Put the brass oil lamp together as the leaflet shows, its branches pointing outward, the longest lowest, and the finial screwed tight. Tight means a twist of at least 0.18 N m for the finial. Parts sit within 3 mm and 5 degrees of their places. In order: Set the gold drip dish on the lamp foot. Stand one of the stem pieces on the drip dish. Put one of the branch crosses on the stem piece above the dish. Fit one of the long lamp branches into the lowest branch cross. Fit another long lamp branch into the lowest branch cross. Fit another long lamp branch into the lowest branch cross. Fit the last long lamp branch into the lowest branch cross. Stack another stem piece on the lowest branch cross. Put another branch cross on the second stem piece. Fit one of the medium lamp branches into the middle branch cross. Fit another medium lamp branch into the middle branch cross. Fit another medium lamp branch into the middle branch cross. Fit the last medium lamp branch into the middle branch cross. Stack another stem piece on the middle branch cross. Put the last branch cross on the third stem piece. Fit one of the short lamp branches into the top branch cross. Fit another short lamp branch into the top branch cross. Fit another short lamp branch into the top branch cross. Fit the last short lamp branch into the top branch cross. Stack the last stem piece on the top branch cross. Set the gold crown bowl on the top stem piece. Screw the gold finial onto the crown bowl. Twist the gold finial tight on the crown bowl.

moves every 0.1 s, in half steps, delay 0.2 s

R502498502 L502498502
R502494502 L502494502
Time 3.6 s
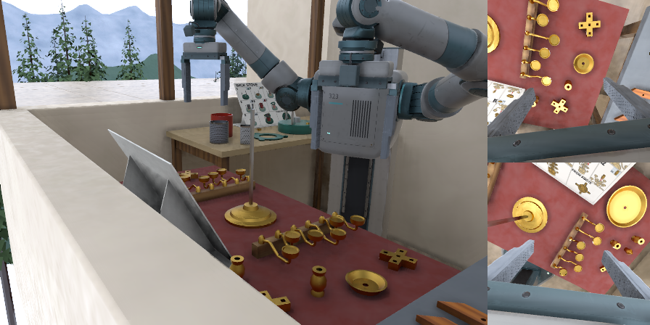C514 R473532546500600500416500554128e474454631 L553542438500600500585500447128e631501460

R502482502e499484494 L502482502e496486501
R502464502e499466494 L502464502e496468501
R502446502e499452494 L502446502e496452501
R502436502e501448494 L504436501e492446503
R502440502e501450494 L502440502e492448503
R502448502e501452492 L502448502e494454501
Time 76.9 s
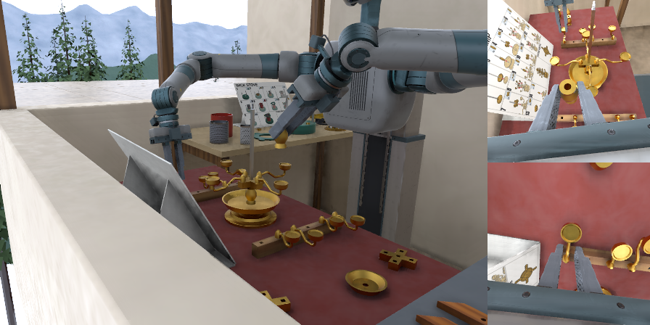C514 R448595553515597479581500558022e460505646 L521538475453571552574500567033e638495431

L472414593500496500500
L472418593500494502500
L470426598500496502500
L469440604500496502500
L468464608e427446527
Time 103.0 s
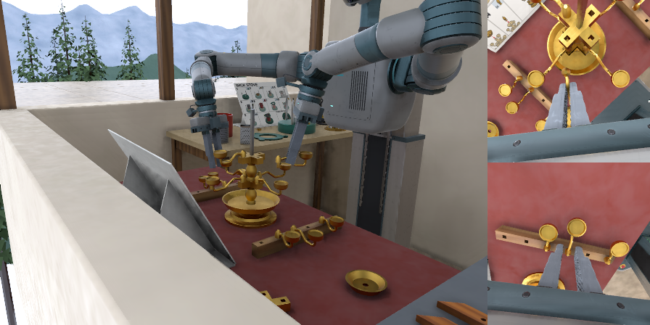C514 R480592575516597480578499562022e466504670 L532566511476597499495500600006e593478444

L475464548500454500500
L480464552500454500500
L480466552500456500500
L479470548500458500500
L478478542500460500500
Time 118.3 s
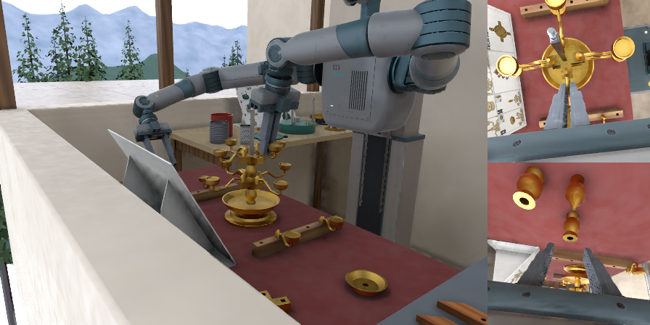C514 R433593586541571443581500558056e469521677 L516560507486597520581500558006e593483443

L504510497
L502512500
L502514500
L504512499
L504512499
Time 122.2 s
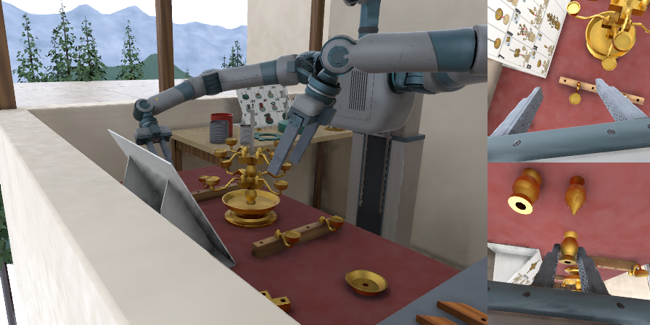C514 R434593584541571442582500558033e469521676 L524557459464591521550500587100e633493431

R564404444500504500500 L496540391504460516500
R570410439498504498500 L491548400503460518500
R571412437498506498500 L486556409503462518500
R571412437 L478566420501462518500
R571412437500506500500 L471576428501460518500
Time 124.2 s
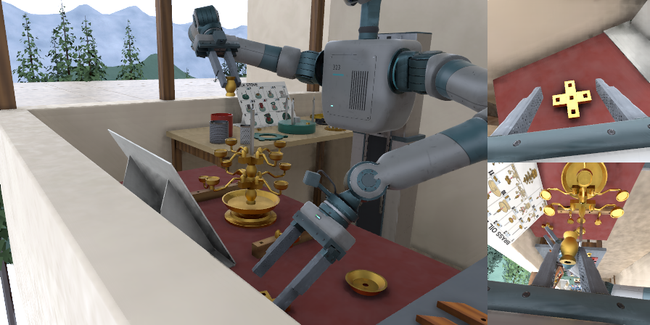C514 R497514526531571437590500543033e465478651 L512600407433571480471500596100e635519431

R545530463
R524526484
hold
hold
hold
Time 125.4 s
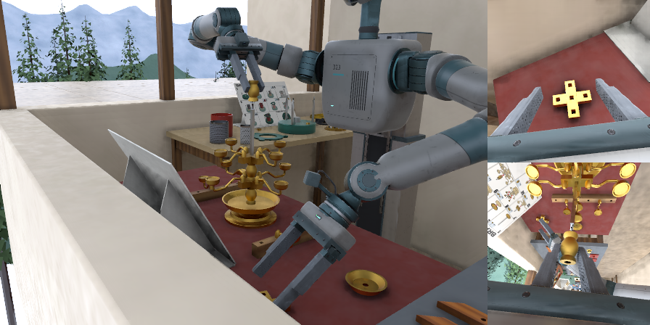C514 R509518516530571436590500543033e464476641 L512600407433571480471500596100e635519431

hold
hold
R503500504
R503502504
R501506504
R501508504
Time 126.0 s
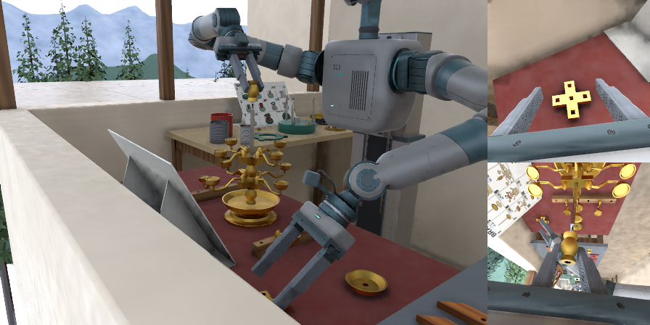C514 R509518516530571436590500543033e464476641 L511600408433571480471500596100e635519431

R501512504
R503512504
R501508504
hold
R500500502
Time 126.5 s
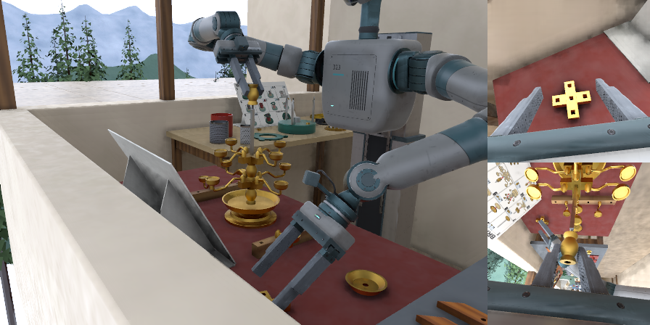C514 R509521516530571436590500543033e464478641 L511600408433571480471500596100e635519431

R502498502
hold
hold
hold
R501512504498498500500e498506502 L501522504500498502500
R501528504 L501544504
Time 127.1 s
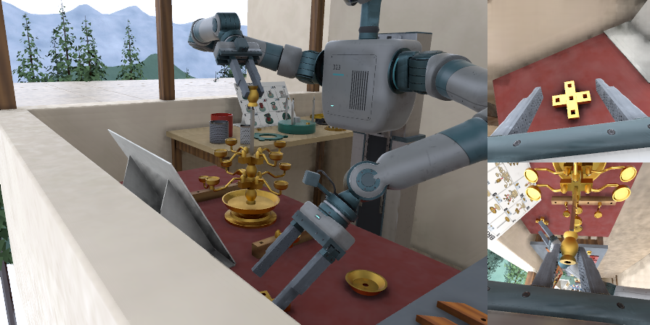C514 R509522516530571436590500543033e464478641 L511600408433571480471500596100e635519431

R501546504 L501554506
R501560504 L500542502
R501576504 L501524504
R501588504 L503508504500500500460
R503594504e491548491 L500498502500500500460
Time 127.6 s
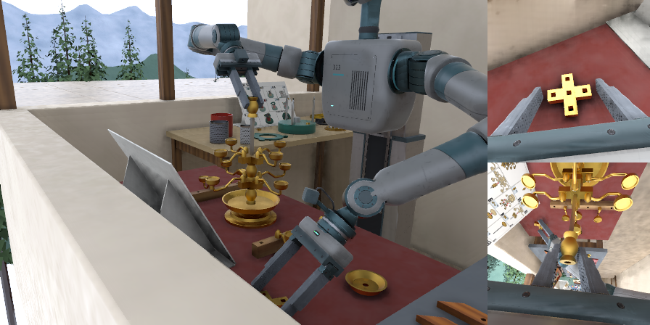C514 R509531517531570436590500543033e463481641 L511609408432571480471499596100e634524432

R502592502e492548487 L500498502498500500460
R502578502e493538493 L500498502498500500490
R500562502 L500498502500500500490
R500544502 L500498502500500500490
R500530502500500500519 L500494502
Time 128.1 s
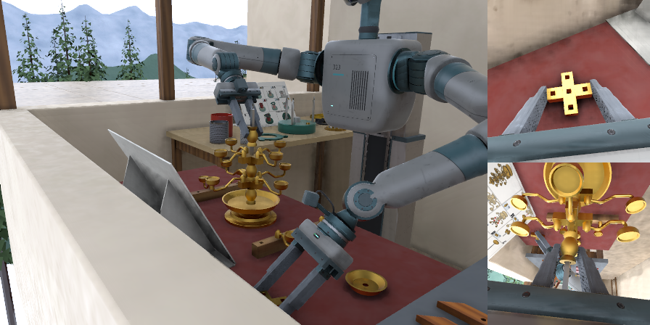C514 R509552517531570436590500543033e461492640 L511610408432571479470499596080e634525432

R502516502 L500476502
R503508504 L501452504
L500416512500502502500e509454493
L500392524500508500500
L499382545500516500500
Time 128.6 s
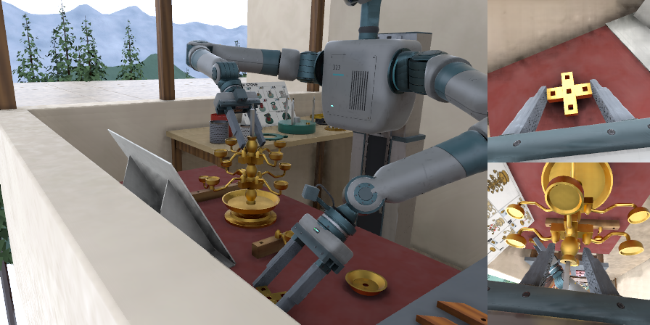C514 R509557516531570436590500544052e460495639 L511605408432571479470500596080e634523432

R501496504 L496386565500524500500
R494484515 L495396586500532500500
R486470530 L493404600500538502500e510450497
R475456550502498502500 L494410608500542502500
R464454570507498503476 L495410612500542500500
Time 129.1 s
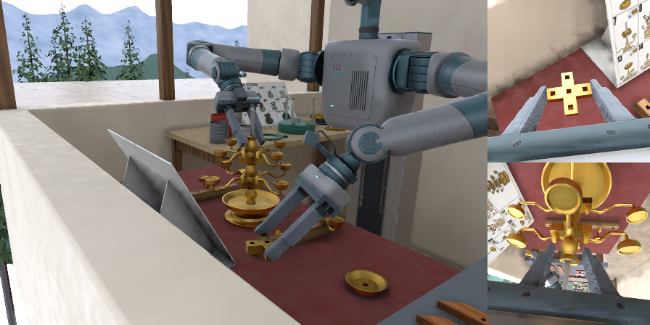C514 R508555518531570436590500543052e461495640 L510581420430571490486500599080e639510431

R450466584513496506500e512478569 L495410612500542500500
R437486594520494509500e512486569 L495412612500542500500
R430508596524490511500e512488555 L494412610500542502500
R428526596526490512500 L496414610500542500500
R431548591526490514500 L496412610500542502500
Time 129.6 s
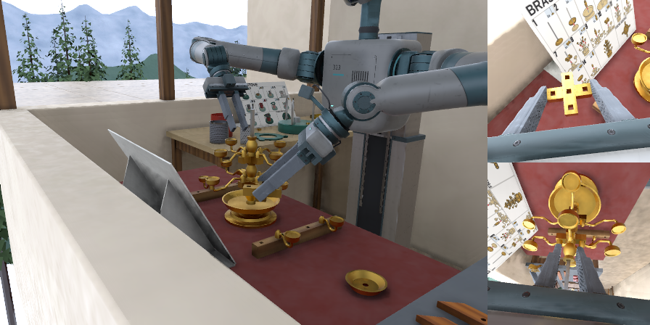C514 R496549537529578445588500547028e463491658 L509560447431571515521500598080e640500431

R436564585529490516500 L499412611500542500500
R444584571527490516500 L499410611500542502500
R454596556525490516500 L498410609502542500500
R464610542522492515500e490524477 L498412609502542500500
R473612532520492513500e489524467 L498412608500542502500
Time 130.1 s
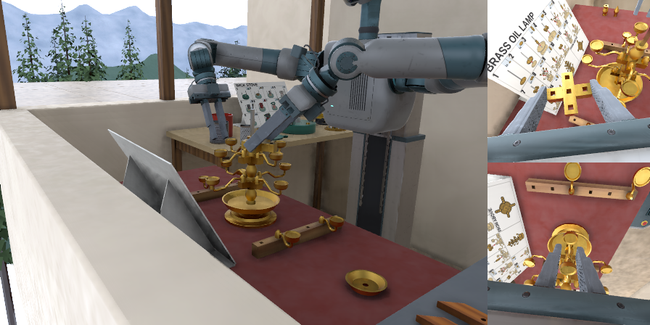C514 R482562553524589461585500553028e465492664 L508543469438571534548500588080e635496431

R478612528520494513500e488526461 L500414609500542502500
R481606523516494512500e490530459 L501416611502540502500
R486588516512496510500 L501424615502536500500e428466517
R492566511507498507500 L500436617500532500500e428466519
R497536509 L498460622500522502500e432468520
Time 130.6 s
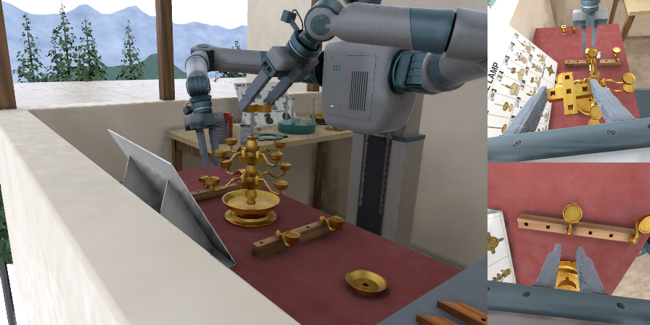C514 R476589560517596477582499558028e462499657 L508523496454571553575499566080e619488434

L498486618e442478519
R502502502 L498514593e456490515
L499528563e469502509
L503526530e481508505
L504514512
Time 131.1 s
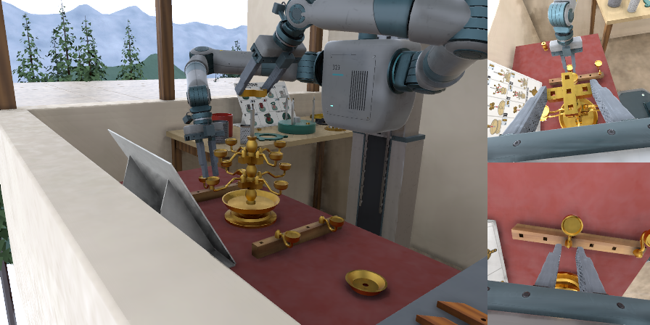C514 R475594561515596479581500558028e462501655 L506521519459571557581500558080e607482437

L502500502
hold
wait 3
R502498500 L504498499
hold
hold
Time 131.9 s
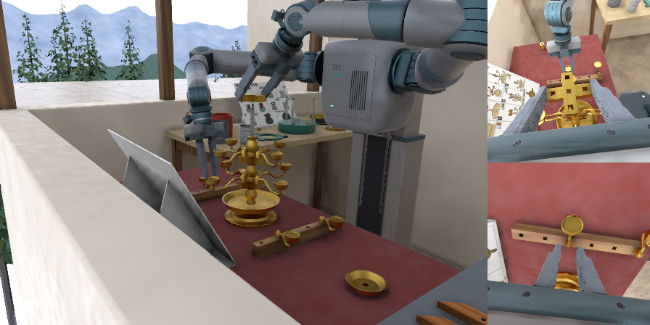C514 R475594560515596479581500558028e462501655 L506523520459570558581500558080e607483437

R502498500 L502496500
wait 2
L504498501500502500500
L504500499500502498500
L506504499497502496500
L504508499497502496500
L504510501
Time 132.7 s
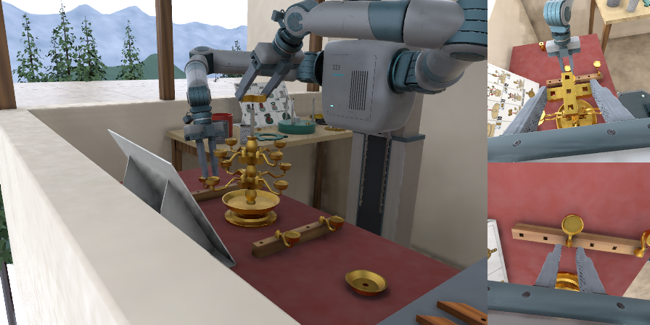C514 R475594560515596479581500558028e462501655 L506523520460571558582499558080e606483438

L502510500
L502510500
hold
hold
hold
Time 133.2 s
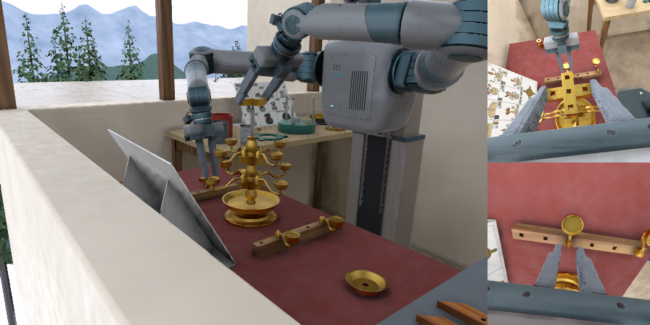C514 R475594560515596479581500558028e462501655 L507526520461572557582499557080e606484438

R507520495 L504514501
R510542488 L504532501500498502500
R512550486502500500500 L504556499
R508540489 L506572499
R505522493 L504578499e491538497
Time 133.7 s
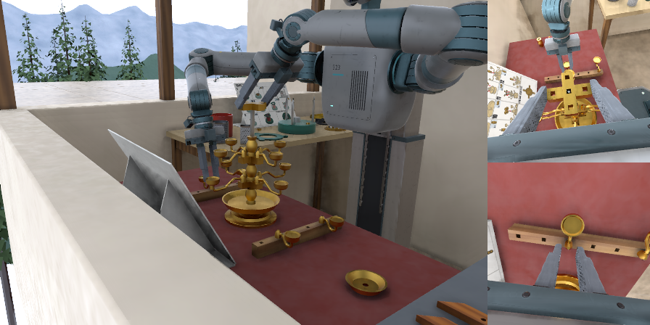C514 R476600559516597479581499558028e461504652 L507532520460572557582500558080e606487437

R504510497500500502472 L504570499e490532500
R502500500 L504554501
L504538501498500500516
L504522501
hold
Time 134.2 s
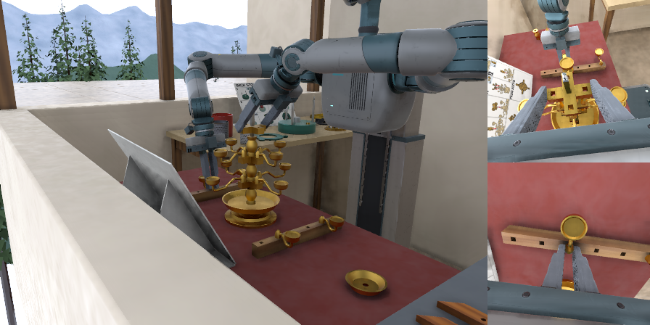C514 R477603558515597480581500558015e461505650 L507546520460572557582500558094e605494436

hold
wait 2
R502494500 L502498500
R502482502
R502468500 L504496497
R502450500 L511484490
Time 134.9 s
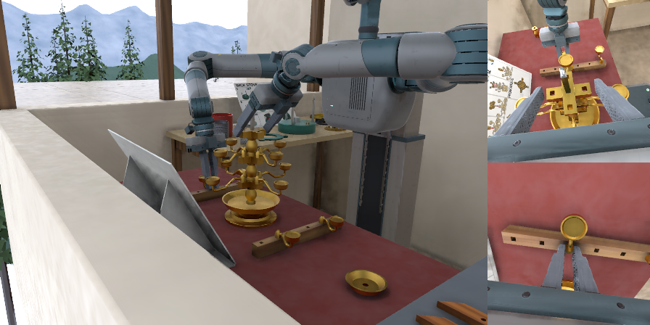C514 R477602558515597480581500558015e461505650 L507548520460572557582500558096e605494436

R501434496500496500500 L521470477
R500416486500490500500 L540462459495500497500
R497404470500480500500 L561466446491500493460
R497412454500470500500 L582494443484500488460
R495428442500462500500 L595526445478500485460e565478490
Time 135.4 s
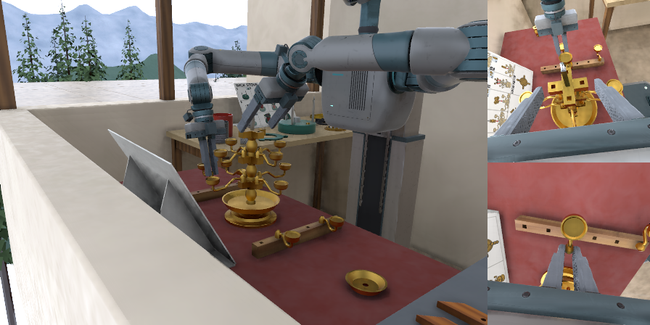C514 R477589556516597480579500561015e461500652 L511543515461573556582500558093e610493435

R499442439502458500500 L600554450475500482473e556484494
R501448441502458500500 L598564455473500480500e548488495
R508450446500458502500 L595574457475500480500e544500493
R513450452498458502500 L589578458475502482500
R517448455498458502500 L581586463477502483500
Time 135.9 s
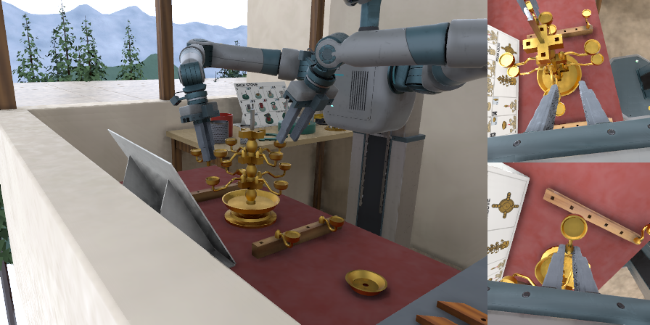C514 R476573542522597487555499584015e461493635 L534553502471587540581500558028e627489432

R520450457500458500500 L574594469480500487500
R524450458500458500500 L563602474482500489500
R527450462500458500500e512476433 L553606476484500490500e505536495
R529448463500458502500 L544606481487500492500e499536496
R529450467500458502500 L538600484489500494500
